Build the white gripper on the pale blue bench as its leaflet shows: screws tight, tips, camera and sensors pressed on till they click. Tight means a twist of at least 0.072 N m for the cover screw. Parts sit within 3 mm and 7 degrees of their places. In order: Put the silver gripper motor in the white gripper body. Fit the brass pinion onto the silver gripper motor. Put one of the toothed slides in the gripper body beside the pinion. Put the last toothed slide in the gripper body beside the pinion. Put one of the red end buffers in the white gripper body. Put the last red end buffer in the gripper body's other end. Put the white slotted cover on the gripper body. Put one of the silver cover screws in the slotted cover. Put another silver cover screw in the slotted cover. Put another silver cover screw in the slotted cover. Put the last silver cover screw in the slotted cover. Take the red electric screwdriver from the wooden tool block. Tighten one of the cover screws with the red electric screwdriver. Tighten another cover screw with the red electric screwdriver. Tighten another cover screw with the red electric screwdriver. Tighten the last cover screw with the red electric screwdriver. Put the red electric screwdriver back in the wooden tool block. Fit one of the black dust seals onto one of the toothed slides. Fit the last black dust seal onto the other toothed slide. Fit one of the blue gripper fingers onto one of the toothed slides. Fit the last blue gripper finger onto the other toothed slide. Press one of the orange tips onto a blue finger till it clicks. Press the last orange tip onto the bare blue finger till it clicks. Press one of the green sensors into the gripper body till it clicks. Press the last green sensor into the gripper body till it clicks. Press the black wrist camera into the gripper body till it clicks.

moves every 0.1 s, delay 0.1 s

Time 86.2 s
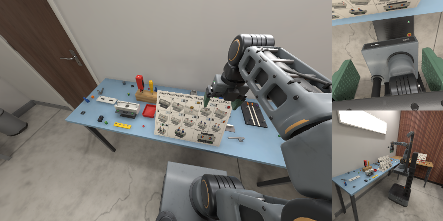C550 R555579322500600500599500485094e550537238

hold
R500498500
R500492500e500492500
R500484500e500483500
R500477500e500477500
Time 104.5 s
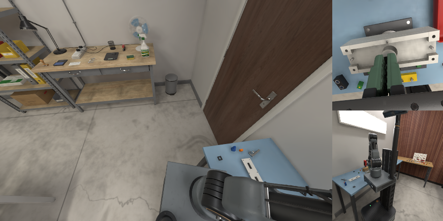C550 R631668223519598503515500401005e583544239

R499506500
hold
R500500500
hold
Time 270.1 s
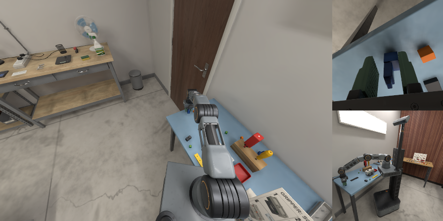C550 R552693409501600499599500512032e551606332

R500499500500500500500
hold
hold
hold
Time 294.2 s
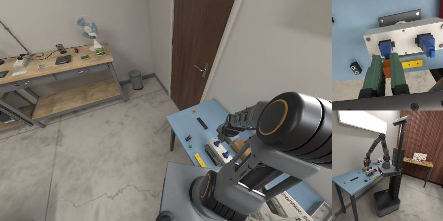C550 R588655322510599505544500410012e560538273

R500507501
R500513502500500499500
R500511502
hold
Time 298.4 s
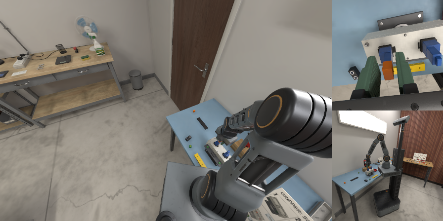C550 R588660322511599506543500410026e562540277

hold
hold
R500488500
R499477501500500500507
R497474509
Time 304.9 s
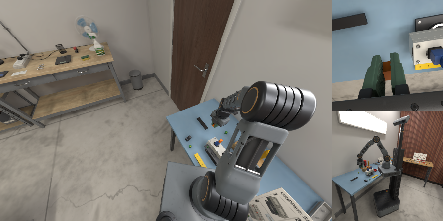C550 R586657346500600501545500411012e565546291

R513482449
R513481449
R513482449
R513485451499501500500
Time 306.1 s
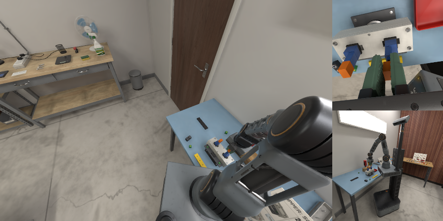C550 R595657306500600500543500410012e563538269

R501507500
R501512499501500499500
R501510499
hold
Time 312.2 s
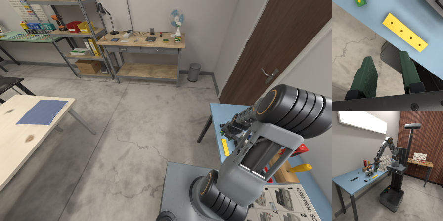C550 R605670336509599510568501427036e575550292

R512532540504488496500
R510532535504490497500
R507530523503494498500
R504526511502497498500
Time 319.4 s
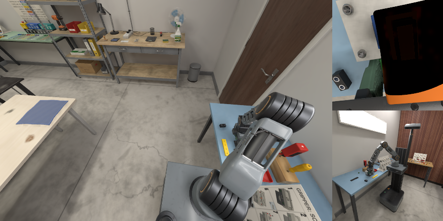C550 R631682338524597498490501401023e589564302

hold
hold
R500487500
R500474500
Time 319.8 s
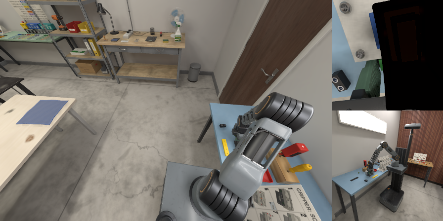C550 R631683338524597498490500401026e589565302

R500461500
R501456501500497500510
R507455505500487500500
R513460509499477501500
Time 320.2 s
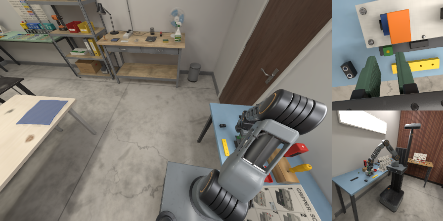C550 R631668339524597499492501400026e584556296

R517468512499470501500
R521477512500468501500
R532484508500472500500
R544489504500479500500
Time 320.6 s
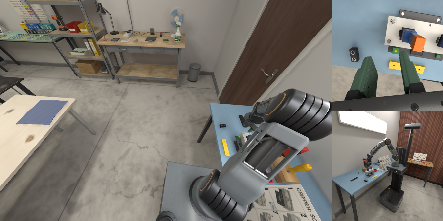C550 R637654343522597507530501404036e583552290

R552494499500488500500
R555499495
R556501493
R557502494
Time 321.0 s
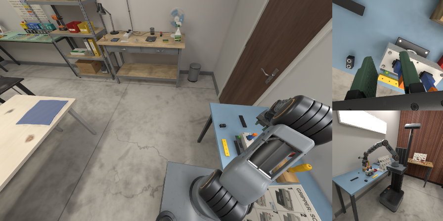C550 R657651343519597511548501412036e593559290

R555506494
R551513495
R541521496
R528528497
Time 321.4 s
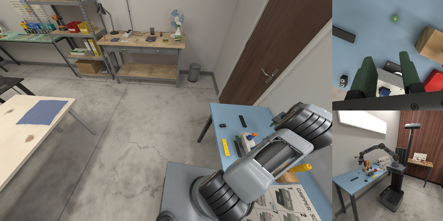C550 R680654341519597511548501412036e606573292

R516533498
R509537499
R504538500
R501537500
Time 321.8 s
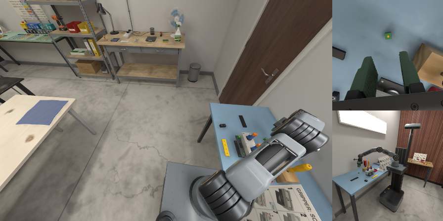C550 R689667340519597511548501412036e613586293

R500536500
R500536501
R500534500
R500529500
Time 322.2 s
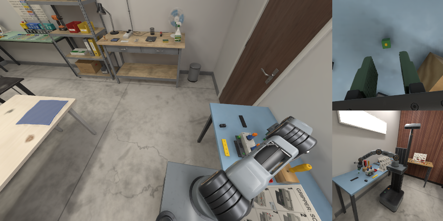C550 R689682340520597511548501412036e615595295

R500517499
R500507500
R500500500
hold
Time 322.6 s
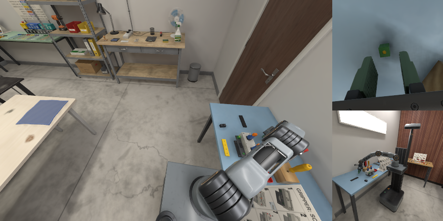C550 R689690340520597511548501412036e616601295

R500500500
R501507502500502500500
R503513504499503500500
R503516503499503500500
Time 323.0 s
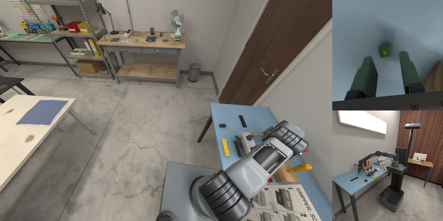C550 R689691340520597511547501412036e616602295

R502514502
R500509501
hold
hold
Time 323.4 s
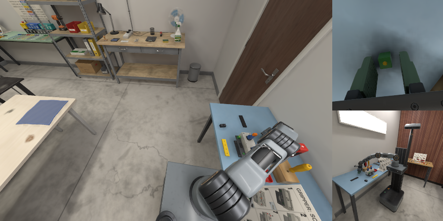C550 R690697341520597510545500411036e617609296

R500499500500500500464
hold
hold
hold
hold
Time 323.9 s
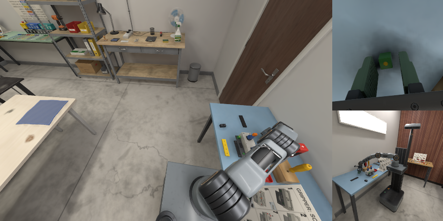C550 R690697341520597510545500411030e617609296

hold
hold
hold
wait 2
R500485500
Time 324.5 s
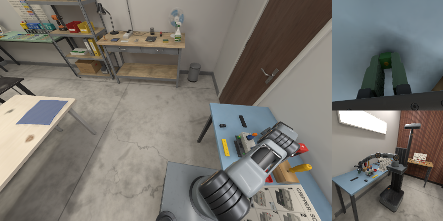C550 R690697341520597510545500411015e617609296

R500469500
R500454500
R499449499
R497445498500501500500
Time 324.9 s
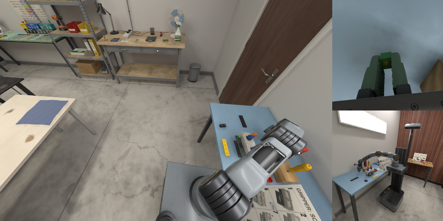C550 R690686341520597510545500411015e616600296

R493447496500502501500
R483452491500504501500
R472458487500507500500
R460469482500510500500
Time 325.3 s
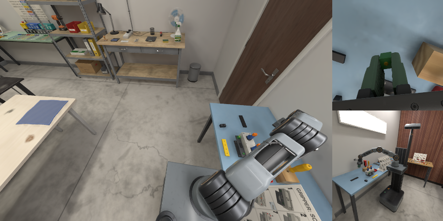C550 R687664339520597510542500409015e611582293

R453480478500512501500
R451489476499513501500
R451491475499513500500
R450492475500513500500
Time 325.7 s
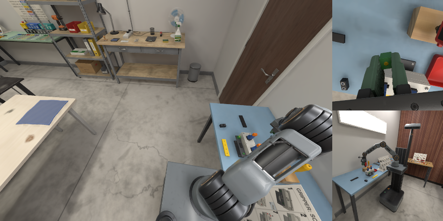C550 R669654331522597507527500404015e598561287

R450493475500513501500
R450493475499513501500
R450494476499513501500
R450500477500513501500
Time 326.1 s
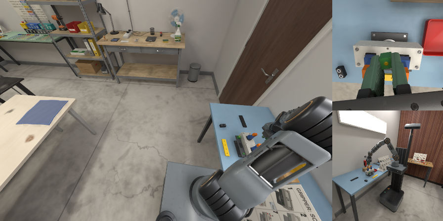C550 R649651320523597502509500400015e585548280

R453509478500512501500
R466527484500509500500
R479543490499506500500
R490551496
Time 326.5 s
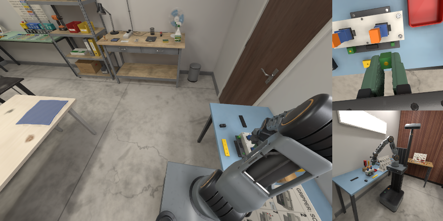C550 R631655312523597499493500400015e577543276

R496550499
R499541500
R500530501501500500500
R500515501
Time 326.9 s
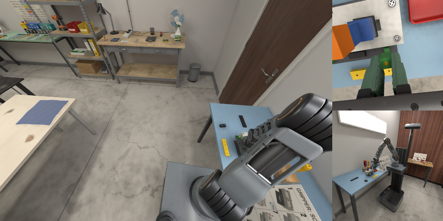C550 R628675310522597497490499400015e586552285

R500505500
hold
hold
R500505500
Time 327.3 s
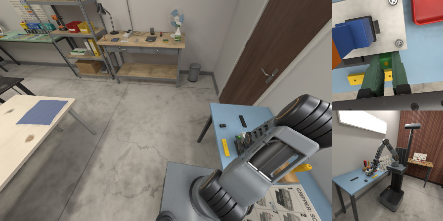C550 R628679311522597498490500400015e589554287

R500509500500499499500
R501508500
R500503500500500499500
hold
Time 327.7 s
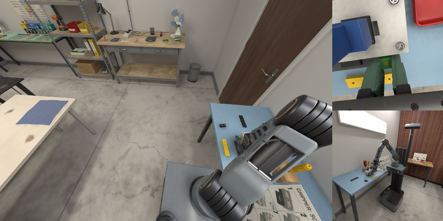C550 R628681310523597498491500400015e590556288

hold
R500502500
R500505500
R500507500
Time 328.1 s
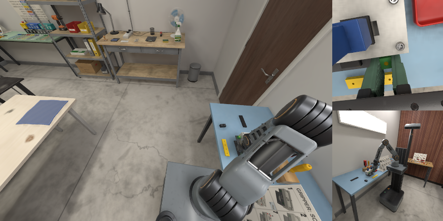C550 R628682311524597498491500400015e590556289

R500508500
hold
hold
R500506500
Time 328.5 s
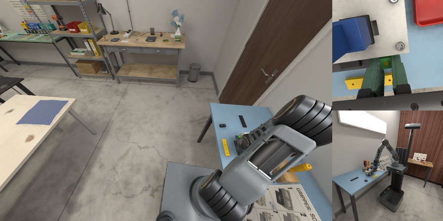C550 R628682311524597498491500400015e591556290

R500505500500500501514
R500504500500500501511
hold
hold
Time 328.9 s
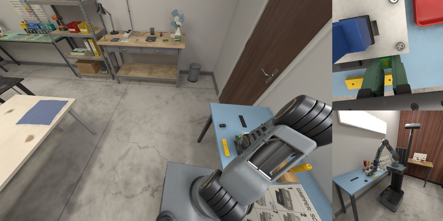C550 R628682311524597498491500400015e590556289

hold
hold
hold
hold
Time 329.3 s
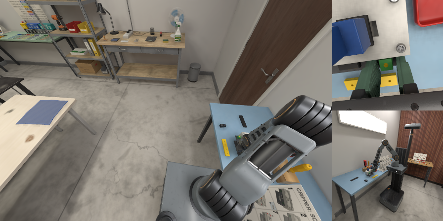C550 R628683311524597498491500400026e591557289

R501488500
R500475502499501500538
R499469508500505500500
R497472517500511500500
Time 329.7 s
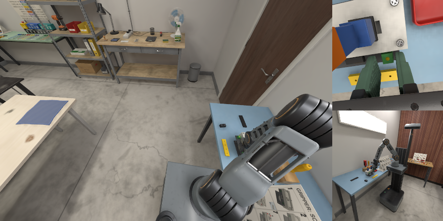C550 R628676311524597497489500401026e588554287

R497485533500520500500
R495499546500528501500
R494506553500533501500
R494506554501534500500
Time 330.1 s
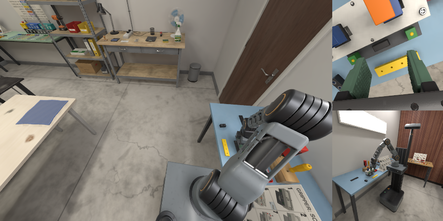C550 R626672326521597490459500409060e583553291

R493506554501533500500
R493507554501533500500
R494507554501533500500
R494507554501533500500
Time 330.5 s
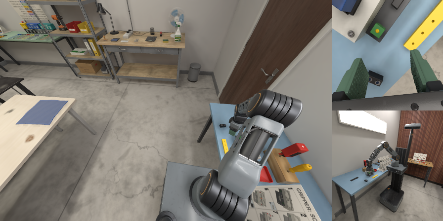C550 R623674348514597482421500439064e584564305

R494509553501532501500
R495512550501530501500
R496520539501523500500
R498526526500516500500
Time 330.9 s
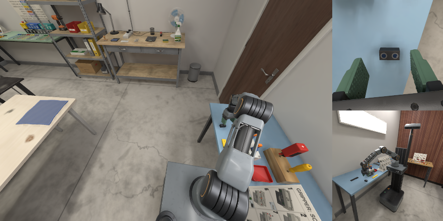C550 R620678370504597478402500479064e585581317

R499529514500509500500
R501527506
R500517501
R501506500
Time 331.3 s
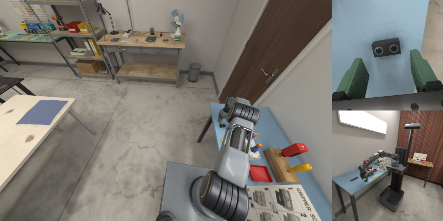C550 R620689375502597477400499491064e586596322

R501500500
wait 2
R500500500
R500504498
R501510496500501500500
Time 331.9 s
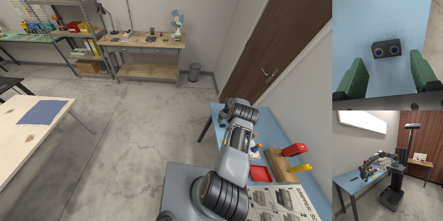C550 R620690375502597478400500490064e586597322

R501515494
R500516496500501500500
R500512498
R500505500
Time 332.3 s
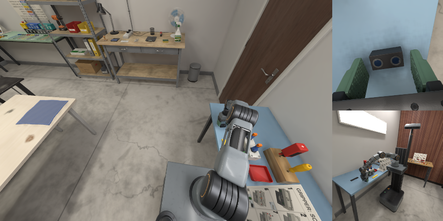C550 R620696373502597478400500491064e587599322

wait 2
R500500500500500500460
R500500500500500500460
R500500499500500500460
hold
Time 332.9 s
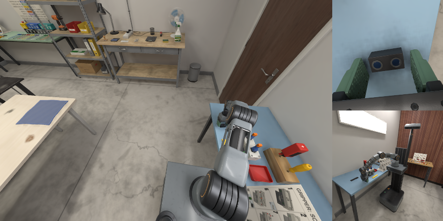C550 R620697373502597478400500491064e587600323

R500500500500500500460
R500500500500500500460
R500500500500500500490
R500500500500500500490
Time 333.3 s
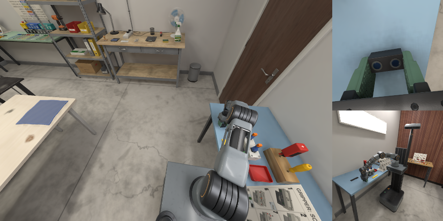C550 R620697373502597478400500491043e587600322

R500500500500500500490
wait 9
R499486500
R499471499
R501457494501495500500
R503456486500489500500
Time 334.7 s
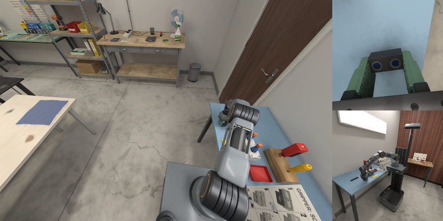C550 R620691373502598478400500491043e586595322

R505464474500480500500
R506476464499472500500
R508484459499467500500
R508486459499466500500
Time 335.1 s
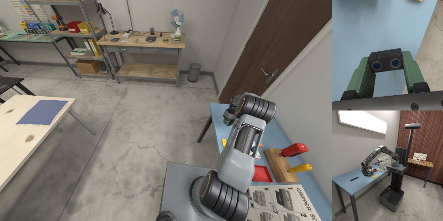C550 R622677363508598480406500465043e585577314

R508487459500467500500
R508488460500467500500
R508488460500467500500
R508488461499467500500
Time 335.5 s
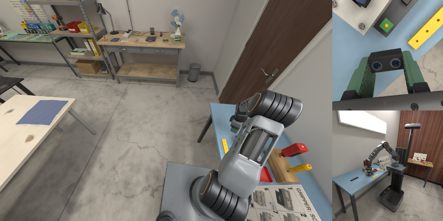C550 R625671346516598486433501425043e584563303

R508488461499467499500
R507492462499468499500
R505507469500475500500
R503523479500483500500
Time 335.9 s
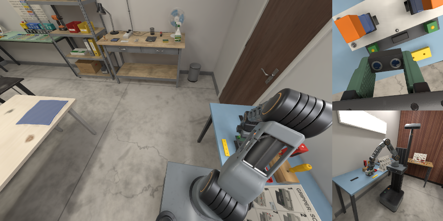C550 R629667330522597495475501403043e583553292

R501530490499491500500
R500526497
R499515500500500500500
hold
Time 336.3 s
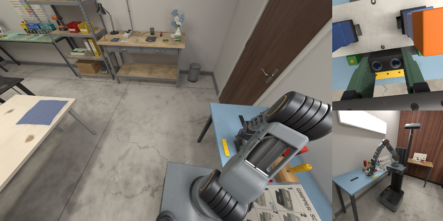C550 R629677324522597498491500400043e587556293

R500500500
hold
R500501500
R500505500
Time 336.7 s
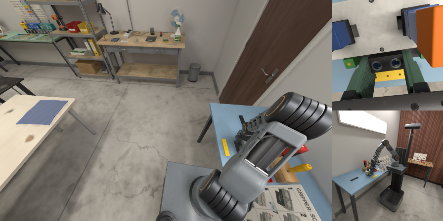C550 R629678324522597498491500400043e588557293

R500508500
R501507500
hold
hold
